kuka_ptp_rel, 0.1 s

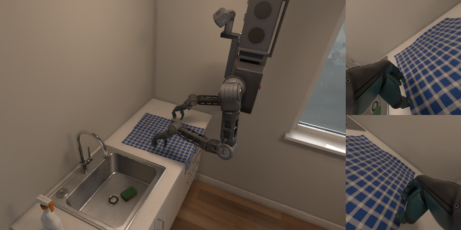R joints -4 16 -27 104 -5 -59 31, 458 -135 980, 0 0 -100, 100 6 0, 41, tips 15 19 124, 21 75 126, 4 75 125, -12 75 122. L joints -16 13 -8 110 -1 -56 18, 436 242 981, 0 0 -100, -100 -6 0, 40, tips 15 -19 125, 21 -74 125, 4 -74 125, -13 -75 121. Torso joints 714. Base. Camera -76 1363 2060, 30 -78 -55, -91 -40 6

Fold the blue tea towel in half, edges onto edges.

R: PTP_REL {A1 0.38, A2 -0.09, A3 0.03, A4 -0.23, A5 0.10, A6 -0.01, A7 -0.10}
L: PTP_REL {A1 0.42, A2 -0.02, A3 -0.02, A4 -0.21, A5 0.05, A6 -0.06, A7 -0.04}
L: GRIP(40.8)
SET_base({forward -1.4, left 0.0, turn_left 0.00})
